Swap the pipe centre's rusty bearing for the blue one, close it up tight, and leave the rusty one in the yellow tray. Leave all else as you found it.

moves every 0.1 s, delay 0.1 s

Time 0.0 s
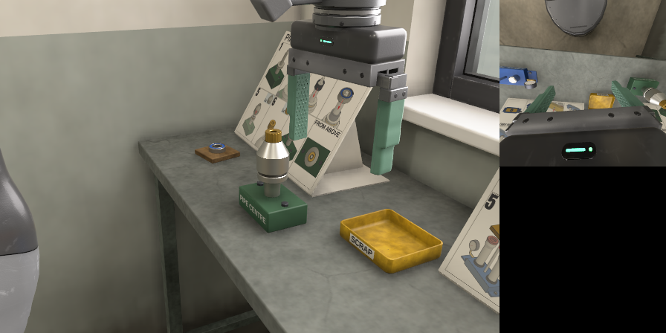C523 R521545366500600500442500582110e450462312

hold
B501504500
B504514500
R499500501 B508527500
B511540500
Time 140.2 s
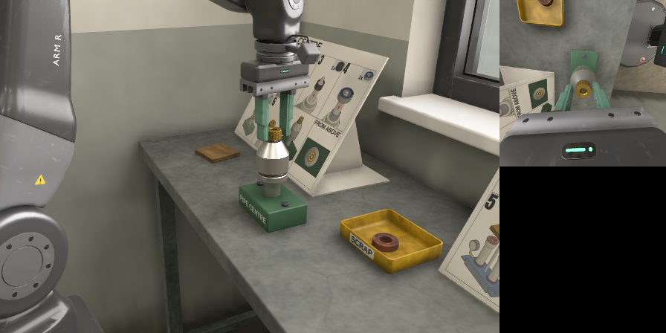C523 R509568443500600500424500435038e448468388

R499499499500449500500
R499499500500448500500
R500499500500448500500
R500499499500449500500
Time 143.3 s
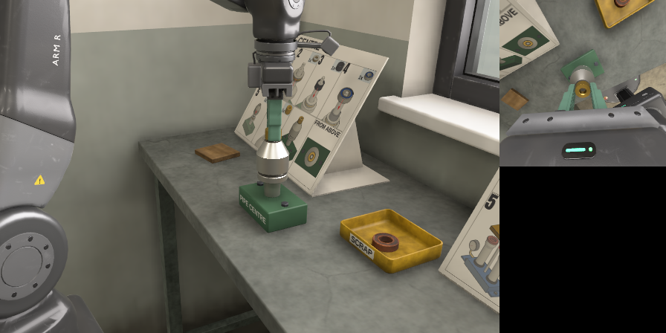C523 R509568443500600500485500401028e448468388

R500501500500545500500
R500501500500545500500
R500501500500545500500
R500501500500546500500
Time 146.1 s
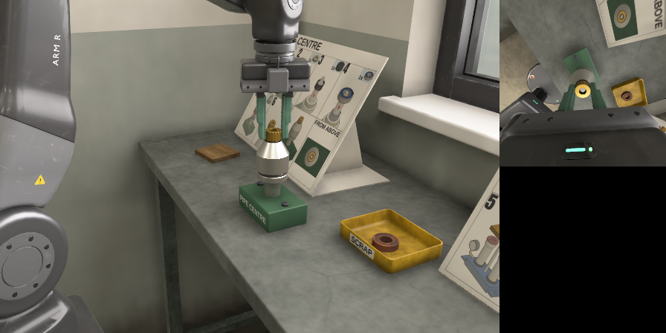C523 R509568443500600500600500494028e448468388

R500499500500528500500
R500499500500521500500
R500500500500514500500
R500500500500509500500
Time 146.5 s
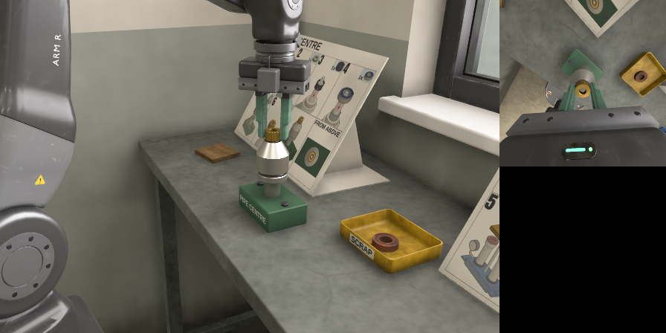C523 R509568443500600500593500464028e448468388

hold
R500500500500501500500
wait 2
R500500500500500500514
R500500500500500500510
hold
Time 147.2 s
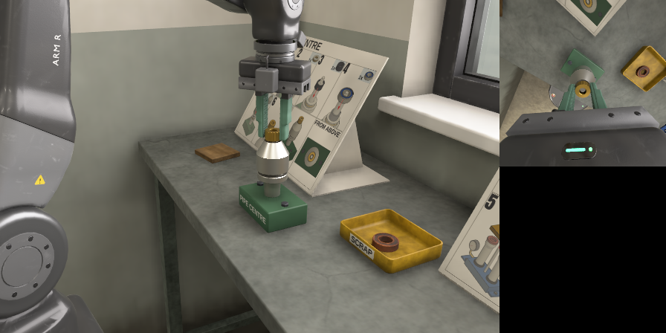C523 R509568443500600500591500458028e448468388

hold
hold
hold
R500499499500498500500
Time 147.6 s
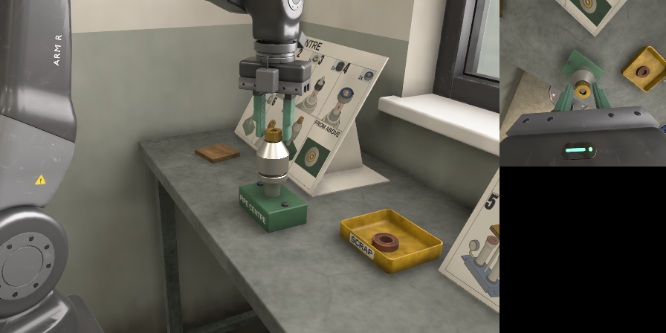C523 R509568443500600500591500458038e448468388

R500499499500495500500
R499499499500491500500
R499500499501486500500
R499500499501479500500
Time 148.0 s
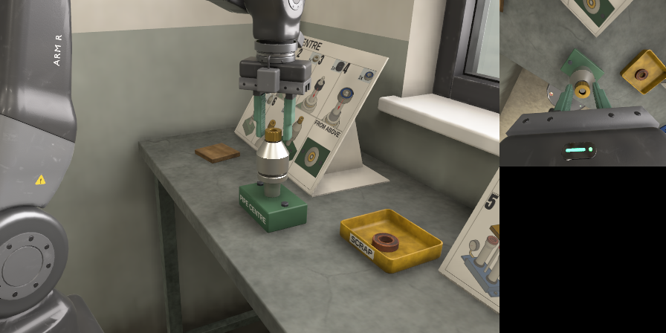C523 R510568443500600500594500465038e448468388

R499500499500472500500
R499499499500464500500
R499499499500456500500
R500499499500451500500
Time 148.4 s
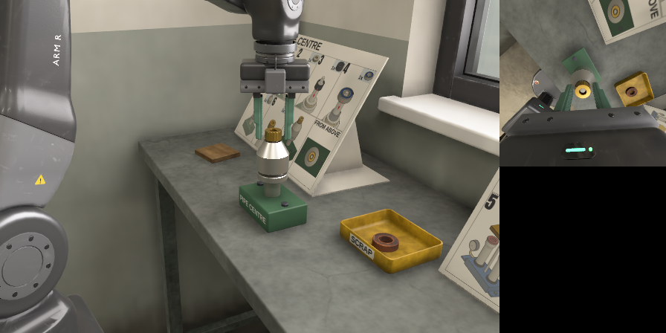C523 R509568443500600500599500513038e448468388

R500499500500448500500
R500499500500448500500
R499500499500448500500
R499500499500448500500
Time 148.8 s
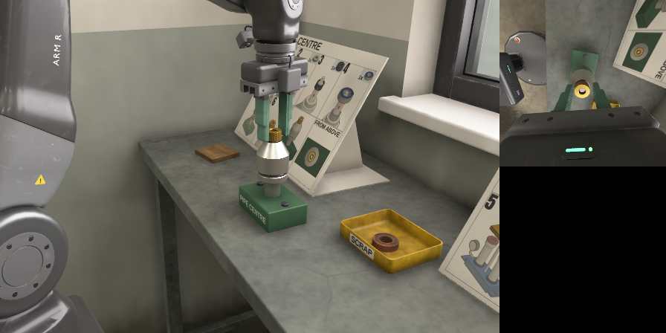C523 R509568444500600500571500571038e448468388

R499500499500448500500
R500499499500448500500
R500499499500448500500
R500499499500448500500
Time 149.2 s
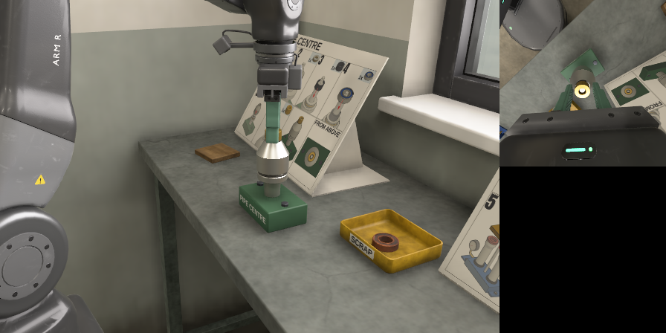C523 R509568443500600500502500600038e448468388

R499500499500449500500
R500500500500449500500
R500499500500448500500
R500499499500448500500
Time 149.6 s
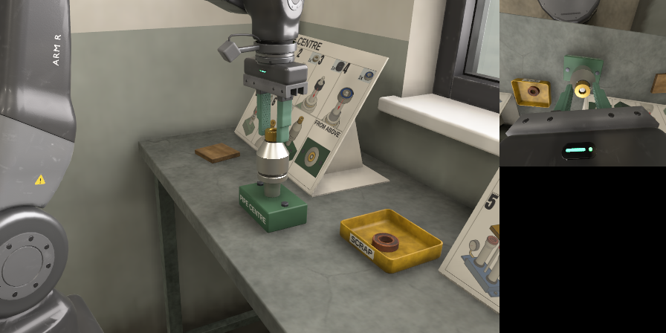C523 R509568443500600500432500574038e448468388

R499500499500448500500
R499500499500448500500
R499500499500448500500
R500500499500448500500
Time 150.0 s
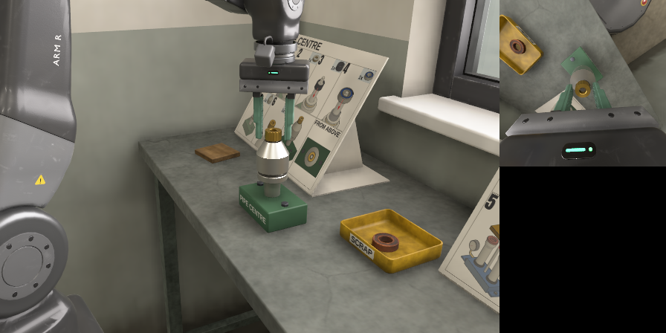C523 R509568443500600500400500506038e448468388

R500499499500448500500
R500499499500448500500
R499499499500448500500
R499500499500448500500
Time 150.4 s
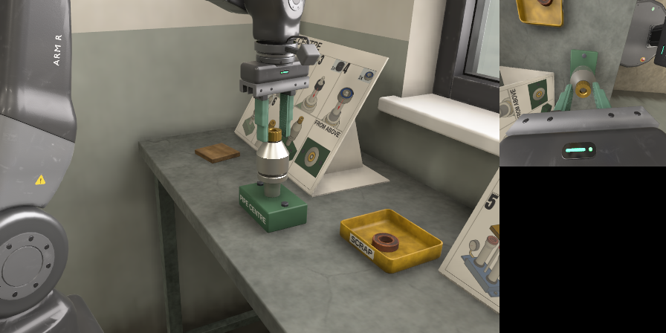C523 R509568443500600500424500435038e448468388

R499499499500448500500
R500499500501449500500
R500499500501449500500
R500499499500452500500
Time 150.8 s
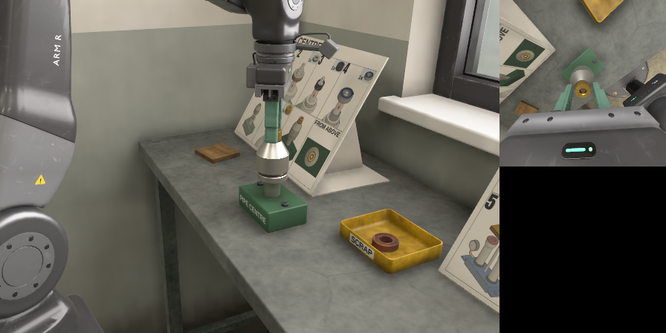C523 R509568443500600500490500400038e448468388

R499499499500459500500
R499499499500468500500
R499499499500476500500
R499499499500482500500
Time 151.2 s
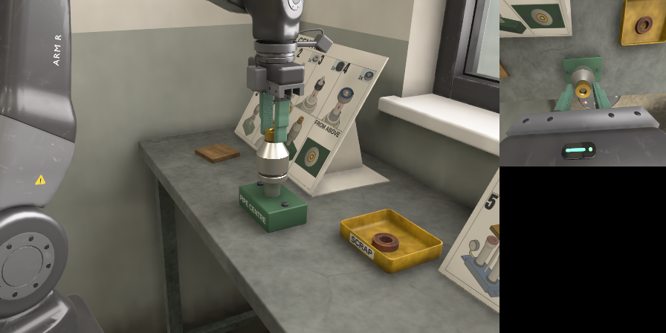C523 R509568443500600500549500413038e448468388

R500500500501488500500
R500500500501494500500
R500500499500498500500
hold
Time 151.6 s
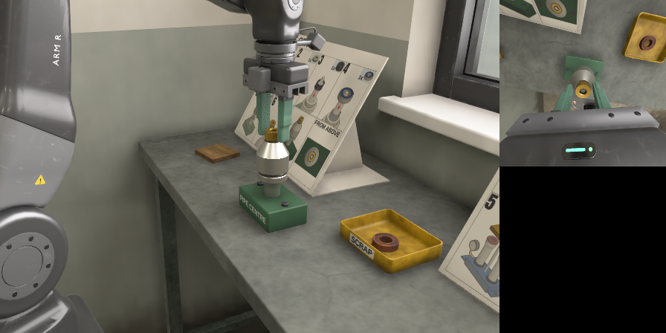C523 R509568443500600500565500424038e448468388

hold
R499499500500500500462
hold
hold
hold
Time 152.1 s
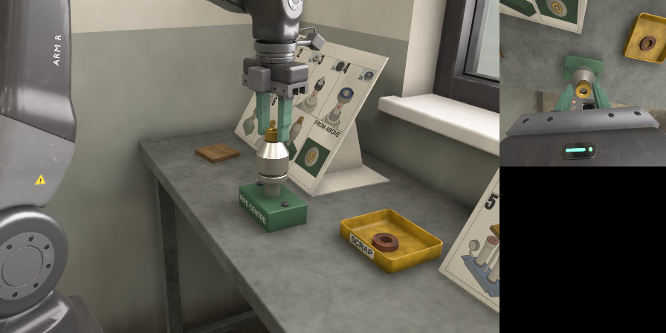C523 R509568443500600500565500424038e448468388

hold
hold
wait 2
R499500500500503500500
R499500499500507500500
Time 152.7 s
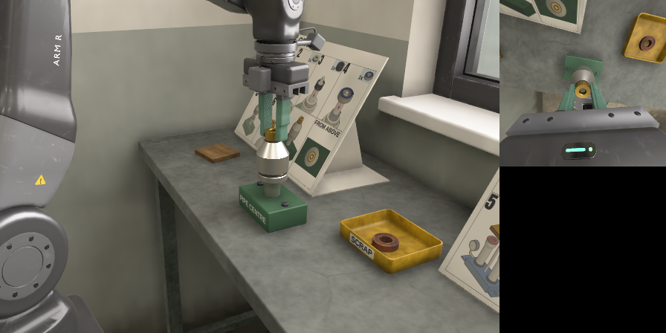C523 R509568443500600500565500424028e448468388

R499500499500512500500
R499500499500517500500
R499500499500524500500
R499500500500531500500
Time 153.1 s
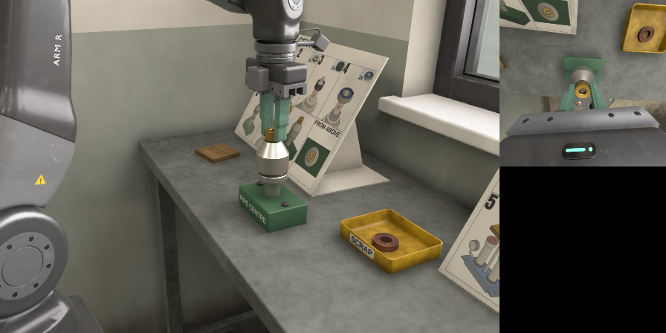C523 R509568443500600500552500414028e448468388

R499500500500538500500
R499501500500542500500
R499501500500544500500
R499501500500545500500
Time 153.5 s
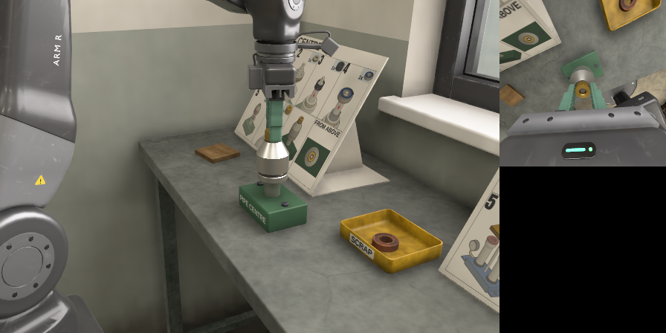C523 R509568443500600500501500400028e448468388

R499501500500545500500
R499500500500545500500
R500500500500545500500
R500501500500545500500
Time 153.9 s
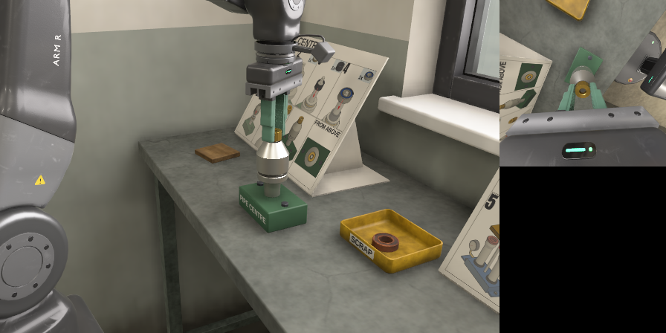C523 R509568443500600500440500420028e448468388

R500501500500545500500
R500501500500545500500
R500501500500545500500
R500500500500545500500
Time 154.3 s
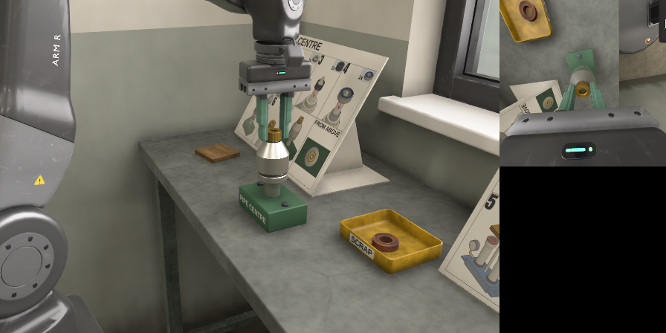C523 R509568443500600500402500482028e448468388

R500500500500545500500
R500500501500545500500
R500500501500545500500
R500500501500545500500
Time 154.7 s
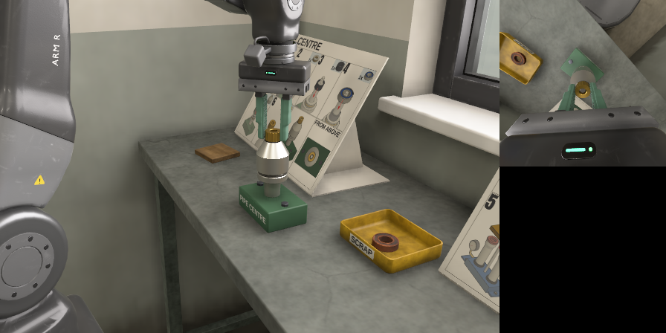C523 R509568443500600500412500547028e448468388

R500500501500545500500
R500500500500545500500
R501500500500545500500
R501500500500545500500
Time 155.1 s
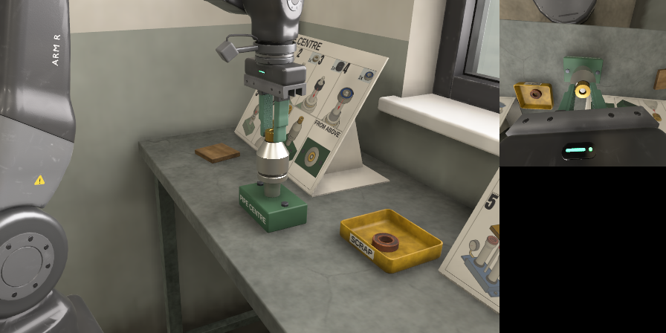C523 R509568443500600500452500588028e448468388

R501500500500545500500
R500500500500545500500
R500500500500545500500
R500500500500545500500
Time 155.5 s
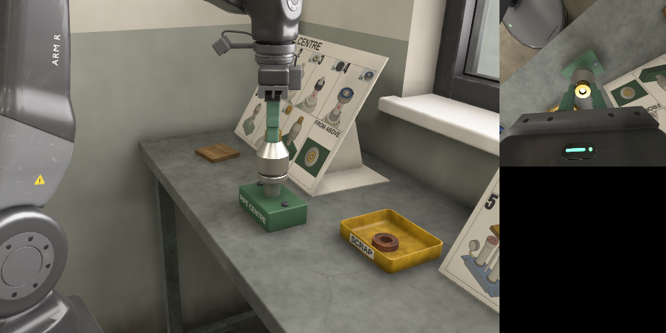C523 R509568443500600500516500599028e448468388

R500500500500545500500
R500499500500545500500
R500499500500545500500
R500499500500545500500
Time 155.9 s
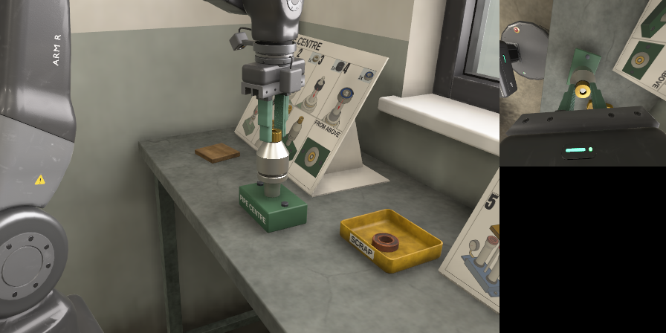C523 R509569443500600500579500562028e448468388

R500499500500545500500
R500499500500544500500
R500499500500540500500
R500499500500535500500
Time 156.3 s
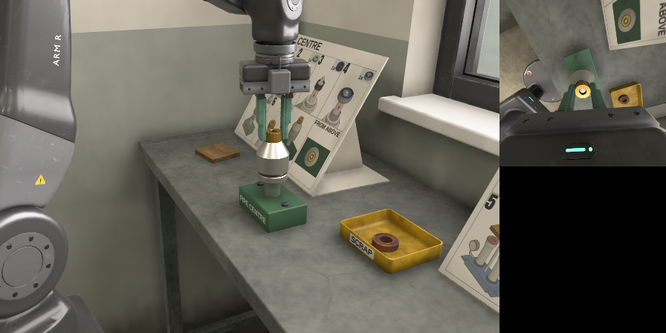C523 R509569443500600500600500509028e448468388

R500499500500528500500
R500499500500521500500
R500499500500515500500
R500500500500509500500
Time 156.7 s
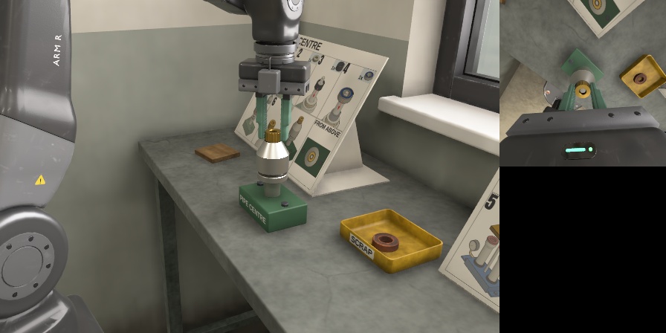C523 R509569443500600500594500467028e448468388

R500500500500504500500
hold
hold
R500500500500500500515
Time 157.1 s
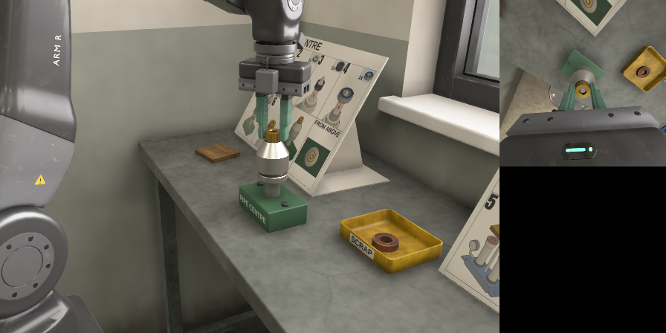C523 R509569443500600500591500458028e448468388

R500500500500500500510
hold
hold
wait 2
R499499499500499500500
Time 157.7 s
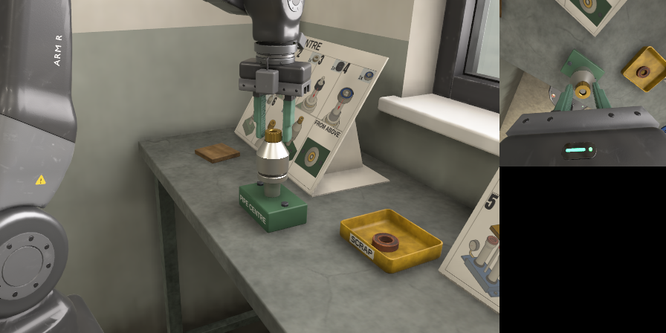C523 R510569443500600500591500458038e448468388

R499499498500497500500
R500499498500493500500
R500499499501488500500
R499499499501483500500
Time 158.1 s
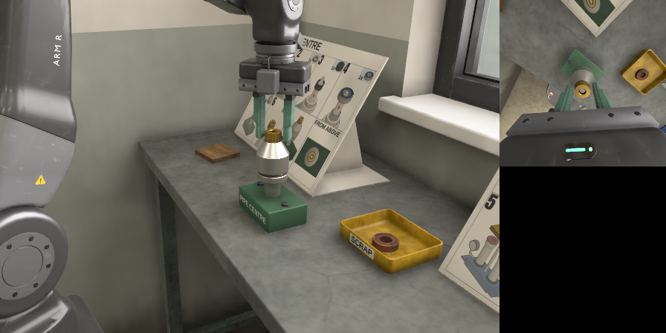C523 R510569443500600500595500468038e448468388

R499499499500476500500
R499500499500469500500
R500500500500459500500
R500500499500452500500
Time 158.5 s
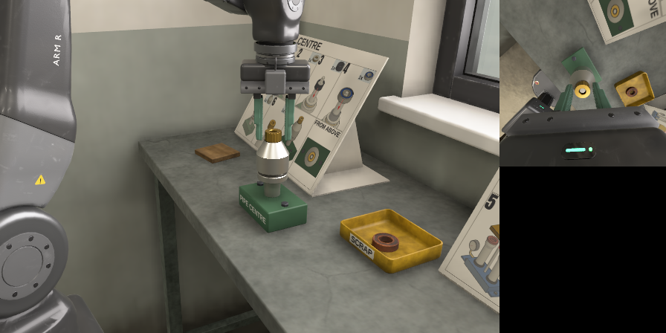C523 R509569443500600500599500513038e448468388

R500499499500449500500
R499499499500448500500
R499499499500448500500
R499500499500448500500
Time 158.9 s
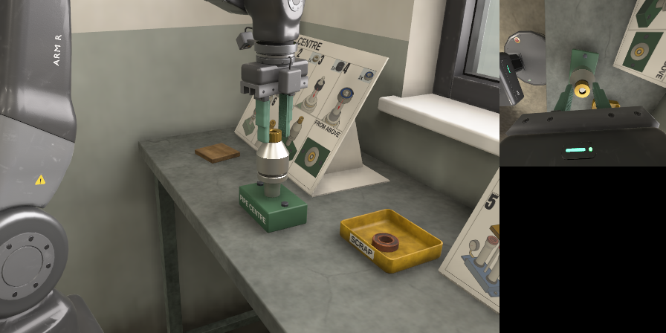C523 R509569443500600500570500571038e448468388

R500500499500448500500
R500499499500448500500
R499499499500448500500
R499499499500449500500
